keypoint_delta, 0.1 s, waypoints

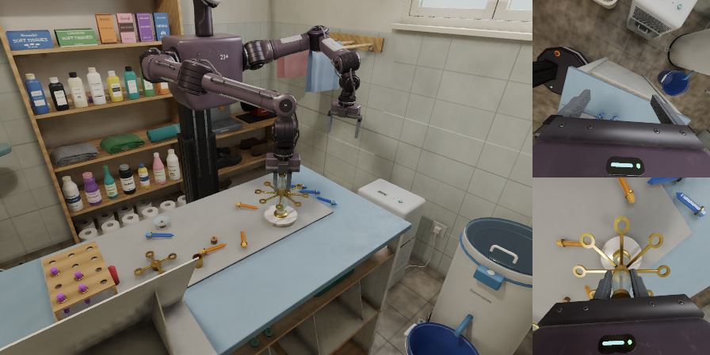R 59 567 936, 0 100 0, 100 0 -4, 31. L 330 497 1279, 0 100 0, 85 0 -53, 110. Base. Camera 1521, 1 49 87, 100 -1 0

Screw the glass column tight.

R501500500515501508484501489 L502500500498502499498500499 B500499500
